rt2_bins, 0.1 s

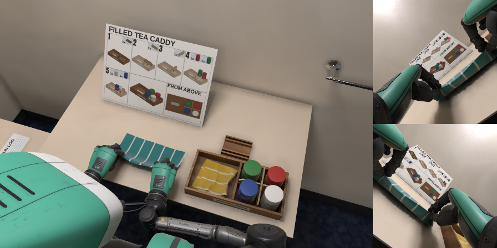R 442 -54 46, 69 0 -72, 72 14 69, 0, tips 15 38 125, 24 49 125, 7 49 126, -10 43 56, -22 42 51. L 445 116 45, 70 0 -72, -71 14 -69, 0, tips 15 -38 125, 24 -48 125, 6 -48 126, -10 -43 56, -22 -41 51. Base. Camera -45 -283 1072, 54 17 -82, 30 -95 0

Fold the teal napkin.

0 127 128 127 128 128 128 255 128 128 128 128 128 128 128 128 128 128 128 128 128 128 128 127 128 127 128 128 128 255 128 128 128 128 128 128 128 128 128 128 128 128 128 128 128 128 128 128
